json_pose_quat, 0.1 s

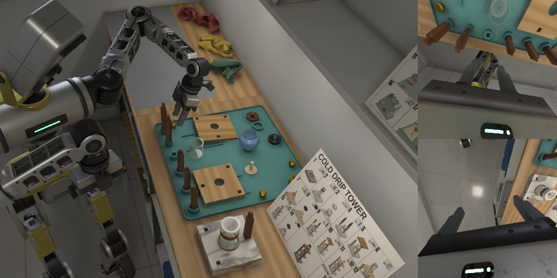R 404 4 361, 0 0 -100, 0 100 0, 110. L 137 429 215, -12 -31 -94, 93 -36 0, 46. Base. Camera 1059 -234 1205, -54 48 -69, 63 77 4
{"right": {"position": [0.404, 0.004, 0.361], "rotation": [0.001, 0.000, -1.000, 0.000], "gripper": 0.110}, "left": {"position": [0.137, 0.429, 0.215], "rotation": [0.096, 0.813, 0.557, -0.139], "gripper": 0.046}, "base": [0.000, 0.000, 0.000]}

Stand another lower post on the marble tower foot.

{"right": {"position": [0.403, 0.004, 0.361], "rotation": [0.000, 0.000, -1.000, 0.000]}, "left": {"position": [0.084, 0.435, 0.209], "rotation": [0.102, 0.812, 0.555, -0.150]}}
